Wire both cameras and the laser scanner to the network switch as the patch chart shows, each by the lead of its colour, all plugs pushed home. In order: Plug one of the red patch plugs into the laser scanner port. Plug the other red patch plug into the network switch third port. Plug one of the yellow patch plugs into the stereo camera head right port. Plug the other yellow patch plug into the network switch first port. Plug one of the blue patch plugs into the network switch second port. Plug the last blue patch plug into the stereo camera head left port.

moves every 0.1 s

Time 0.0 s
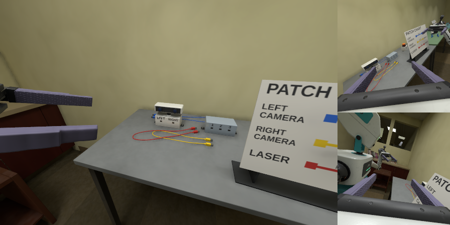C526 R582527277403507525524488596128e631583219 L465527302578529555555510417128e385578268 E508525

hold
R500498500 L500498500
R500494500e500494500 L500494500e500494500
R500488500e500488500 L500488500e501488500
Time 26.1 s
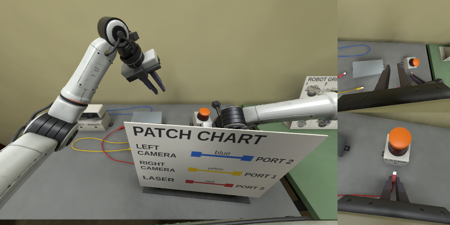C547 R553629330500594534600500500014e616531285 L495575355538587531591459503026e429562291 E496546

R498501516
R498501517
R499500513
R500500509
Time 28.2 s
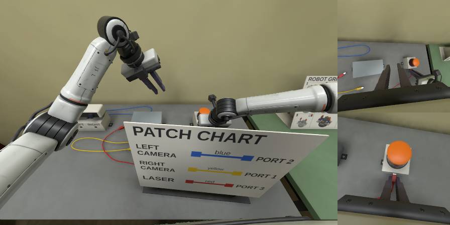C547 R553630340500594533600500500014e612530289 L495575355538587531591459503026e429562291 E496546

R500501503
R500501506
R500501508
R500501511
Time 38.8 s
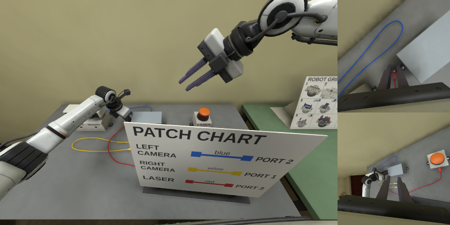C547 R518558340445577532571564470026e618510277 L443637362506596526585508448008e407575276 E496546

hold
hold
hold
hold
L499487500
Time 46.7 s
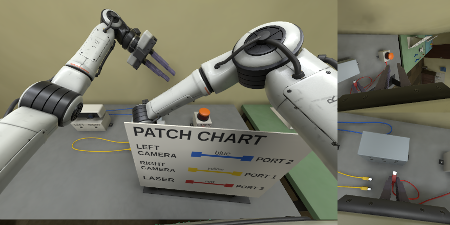C547 R485629328500594534600500500014e546520301 L507561361575566495566425501026e440543296 E496546

R499511501e502517504
R500505501500500500500e503511503
R500502500
hold
hold
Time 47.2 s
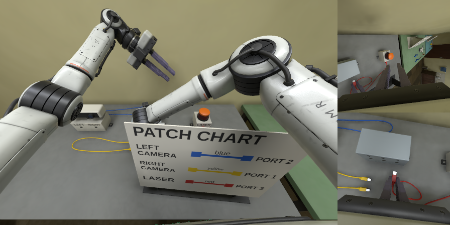C547 R484631328500594534600500500014e546525302 L507561361575566495566425500026e440543296 E496546

hold
hold
R501500510
R502500519
R501500518
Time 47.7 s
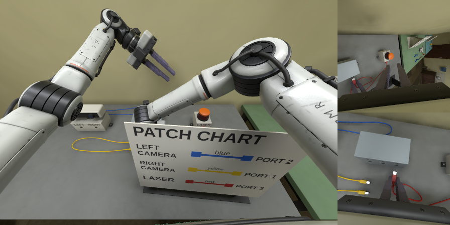C547 R485631331500594534600500500014e547526302 L507561361575566495566425500026e440543296 E496546

R500500513
R500500509
R500500507
R500500507
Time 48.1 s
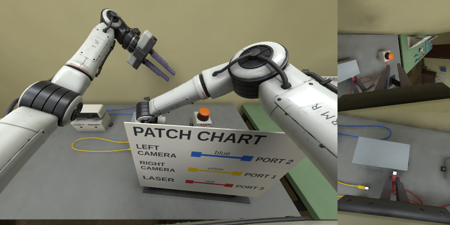C547 R485631337500594534600500500014e547527302 L507561361575566495566425500026e440543296 E496546

R500500508
R500499509
R500500512
R500500512
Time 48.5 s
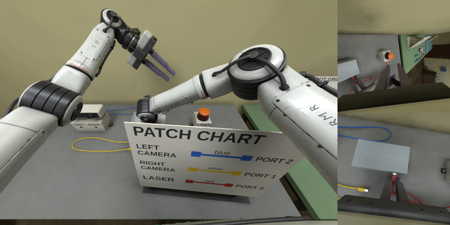C547 R485631339500594533600500500014e547528303 L507561361575566496566425500026e439543296 E496546

R501500514
R501500514
R500500509
R500500504
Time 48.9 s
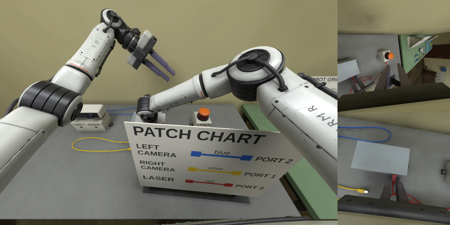C547 R485631341500595532600500500014e547529303 L507561361575566496566425500026e439543297 E496546

R500500499
R500500498
hold
R500499498
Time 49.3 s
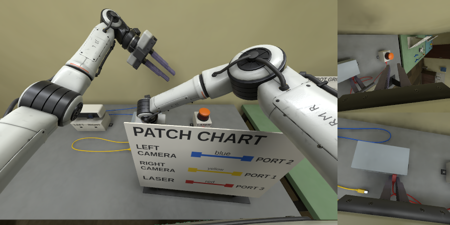C547 R485631340500594534600500500014e547528302 L507561361575566495566425501026e440543296 E496546

hold
R500499498500500500516 L500500499500500500504
hold
hold
hold
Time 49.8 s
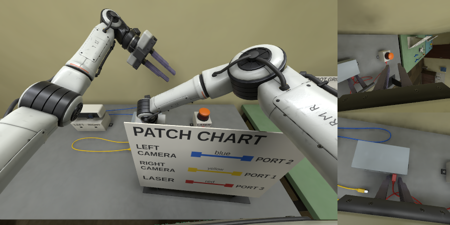C547 R485631340500594534600500500030e547528303 L507561361575566495566425500030e439544296 E496546

L500500500
L500500501
R500499499
R500488496
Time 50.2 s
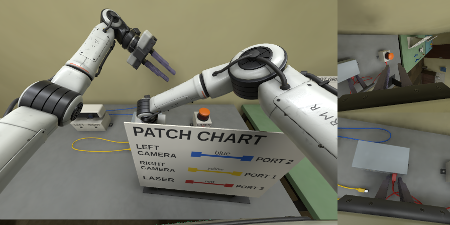C547 R485630339500594534600500501030e547528302 L507561361575566495566425501030e440543296 E496546

R500475493 L500499499
R499463490501500499500 L499498498
R497455487e501468493 L498498498
R496452487502501498500 L496497497
